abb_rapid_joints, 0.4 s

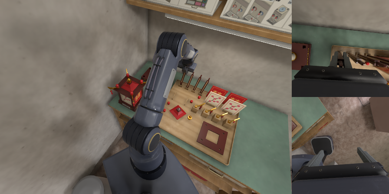R joints 27 1 0 83 -18 87 -28, 343 -464 417, 0 0 -100, 0 -100 0, 110. L joints 25 45 -9 70 -17 36 10, 580 522 147, 29 18 -94, 52 -86 0, 15. Torso joints 550. Base. Head 62 55. Camera 7 64 793, 27 51 -82, 88 -47 0
T_ROB_R: MoveAbsJ [27.2,0.8,0.0,83.0,-17.8,86.9,-27.6], vmax, fine, tool0;
T_ROB_R: g_MoveTo 110.0;
T_ROB_L: MoveAbsJ [24.7,44.7,-9.1,69.9,-16.9,36.1,9.7], vmax, fine, tool0;
T_ROB_L: g_MoveTo 15.3;
Set_torso [550.2];
Set_base [0.0,0.0,0.0];
Set_head [62.0,55.0];

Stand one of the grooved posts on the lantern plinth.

T_ROB_L: MoveAbsJ [31.6,42.0,-6.0,65.5,-14.3,41.4,1.3], vmax, fine, tool0;
T_ROB_L: g_MoveTo 0.4;
Set_base [0.1,-0.1,0.0];
